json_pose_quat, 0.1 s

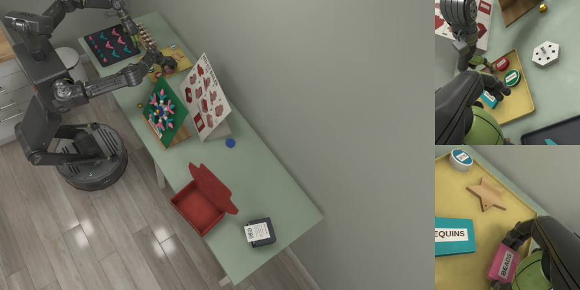R 667 -103 873, 0 0 -100, 100 -1 0, 50, tips 15 15 124, 23 80 125, 7 80 125, -10 40 61, -21 40 55. L 545 127 979, 0 0 -100, -12 99 0, 76, tips 15 -1 125, 24 -93 125, 6 -92 125, -10 -40 66, -21 -39 60. Base. Camera -3 -1313 2444, 34 33 -88, 81 -58 10
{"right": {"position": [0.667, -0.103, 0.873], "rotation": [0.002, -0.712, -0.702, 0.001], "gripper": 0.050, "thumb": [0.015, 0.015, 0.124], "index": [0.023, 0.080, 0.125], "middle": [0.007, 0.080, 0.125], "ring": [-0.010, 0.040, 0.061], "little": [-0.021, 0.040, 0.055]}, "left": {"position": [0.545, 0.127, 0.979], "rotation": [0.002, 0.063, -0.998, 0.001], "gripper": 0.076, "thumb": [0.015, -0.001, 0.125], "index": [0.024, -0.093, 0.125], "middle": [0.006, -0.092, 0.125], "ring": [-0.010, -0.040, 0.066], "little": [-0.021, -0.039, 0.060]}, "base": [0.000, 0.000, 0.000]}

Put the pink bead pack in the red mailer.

{"right": {"position": [0.666, -0.104, 0.884], "gripper": 0.035, "thumb": [0.016, 0.029, 0.122], "index": [0.023, 0.072, 0.124], "middle": [0.006, 0.073, 0.124], "ring": [-0.010, 0.040, 0.059], "little": [-0.021, 0.040, 0.053]}, "left": {"position": [0.544, 0.127, 0.979], "rotation": [0.001, 0.063, -0.998, 0.001], "gripper": 0.077, "thumb": [0.015, -0.001, 0.124]}}
